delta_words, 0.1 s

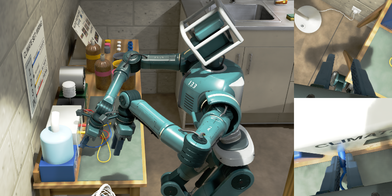R -267 1107 1460, -49 87 -3, -5 1 100, 11. L -97 910 1174, -25 97 -8, -30 0 95, 30. Base. Camera 1162, 1 51 86, 100 -2 0

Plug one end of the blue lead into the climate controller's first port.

R away 1 tipleft 1 close 11 L left 1 down 1 tipaway 0 B500500500
